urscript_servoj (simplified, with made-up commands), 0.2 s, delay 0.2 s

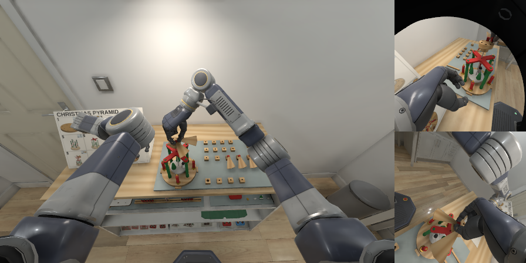R joints -2 79 -45 59 91 -101 -58, 471 85 254, -1 4 -100, -47 88 4, 0, tips 15 37 123, 17 56 125, 7 45 63, -10 43 56, -22 41 51. L joints -3 92 108 64 -69 -115 -87, 497 256 152, -43 -44 -79, -72 70 0, 28, tips 15 -25 125, 24 -69 125, 7 -68 126, -10 -40 66, -22 -39 60. Torso joints 633. Base. Camera 119 2 621, 74 0 -67, 1 -100 0
right: servoj([-0.0345, 1.3714, -0.7915, 1.0347, 1.5873, -1.7696, -1.0169])
right: rq_move(255)
right: set_thumb([0.015, 0.037, 0.123])
right: set_index([0.017, 0.056, 0.125])
right: set_middle([0.007, 0.045, 0.063])
right: set_ring([-0.010, 0.043, 0.056])
right: set_little([-0.022, 0.041, 0.051])
left: servoj([-0.0492, 1.6065, 1.8896, 1.1133, -1.1971, -2.0141, -1.5247])
left: rq_move(180)
left: set_thumb([0.015, -0.025, 0.125])
left: set_index([0.024, -0.069, 0.125])
left: set_middle([0.007, -0.068, 0.126])
left: set_ring([-0.010, -0.040, 0.066])
left: set_little([-0.022, -0.039, 0.060])
set_torso([0.633])
set_base([0.000, 0.000, 0.0000])

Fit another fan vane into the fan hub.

right: servoj([-0.0640, 1.3932, -0.7899, 0.9591, 1.6072, -1.8164, -1.1216])
right: set_thumb([0.018, 0.050, 0.119])
right: set_index([0.019, 0.043, 0.119])
right: set_ring([-0.011, 0.043, 0.056])
right: set_little([-0.021, 0.041, 0.052])
left: rq_move(179)
left: set_little([-0.021, -0.039, 0.059])
set_base([0.000, 0.000, 0.0002])
